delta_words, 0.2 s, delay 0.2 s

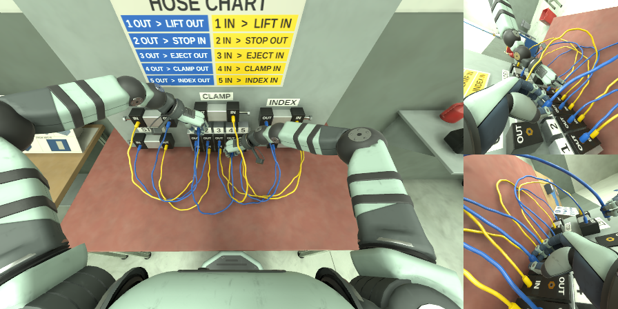R -1 614 437, -12 97 23, -99 -12 -1, 8, tips 12 26 105, 20 47 105, 5 47 106, -9 36 46. L -124 460 433, 0 97 23, -100 0 0, 8, tips 12 -28 105, 20 -49 105, 5 -48 105, -8 -36 47. Base. Head 0 54. Camera 1546, 0 81 58, 100 0 0

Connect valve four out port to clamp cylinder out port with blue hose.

R away 4 tipaway 0 close 8t502518494i498492497m499491496r500500500 L away 4 tipaway 0 close 8t502477491i498509497m499512494r500500500 B500500500
